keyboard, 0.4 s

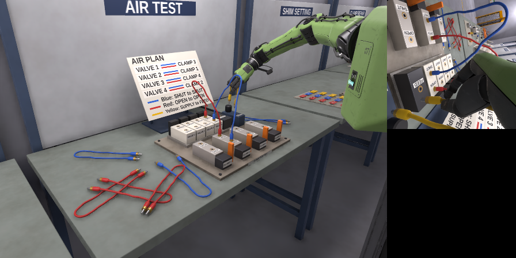R 181 320 1220, -57 78 24, -42 -3 -91, 0, tips 19 39 124, 21 57 126, 6 32 90, -10 39 107. Base. Camera 1361, 0 39 92, 100 0 0

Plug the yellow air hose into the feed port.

> d6 f4 s4 k1 q1
